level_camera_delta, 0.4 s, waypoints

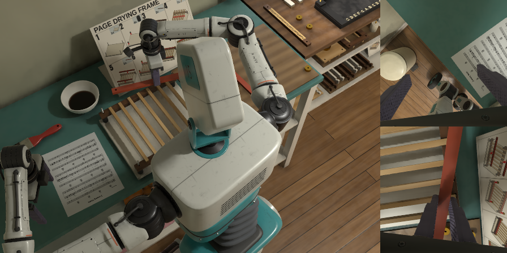R -153 1301 1063, 0 100 0, -28 0 96, 21. L -458 1225 542, 0 100 0, -2 0 100, 128. Base. Camera 1438, -1 84 55, 100 2 0

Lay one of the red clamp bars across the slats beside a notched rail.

R442503482500469501491 L500499500500500500500 B500500500
